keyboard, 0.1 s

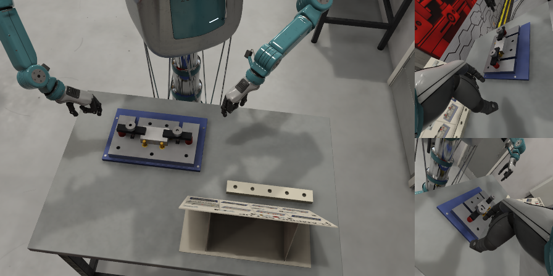R -366 998 736, 0 100 0, 100 0 5, 41, tips 15 8 124, 15 85 125, 6 43 74. L 129 1010 778, 0 100 0, 78 0 62, 42, tips 15 -8 124, 15 -86 125, 6 -44 74. Base. Camera 1180, 3 84 54, 100 -4 0

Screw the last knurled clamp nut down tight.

L> d16 r2 w6 q2
